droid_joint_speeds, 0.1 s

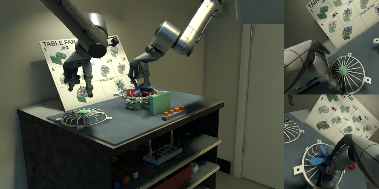R joints 79 34 -116 105 19 -58 119, 626 -31 91, 6 2 -100, 99 13 6, 7, tips 17 34 122, 18 68 124, 7 48 68, -11 46 61. L joints 77 54 -116 110 23 -55 118, 643 209 113, 0 -1 -100, -99 -13 0, 73, tips 9 10 133, 16 -112 134, 7 -47 80, -11 -44 71. Torso joints 832. Camera -245 675 346, 75 -62 -25, -64 -77 -2

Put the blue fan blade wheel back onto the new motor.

[-0.04, -0.02, 0.00, -0.05, -0.03, 0.01, 0.00, 1.00, 0.000, 0.000, 0.000, 0.000, 0.000, 0.000, 0.000, 0.000, 0.000, 0.000, 0.000, 0.000, 0.00, 0.00, 0.00, 0.00, 0.00, 0.00, 0.00, 0.29, 0.000, 0.000, 0.000, 0.000, 0.000, 0.000, 0.000, 0.000, 0.000, 0.000, 0.000, 0.000, 0.000]
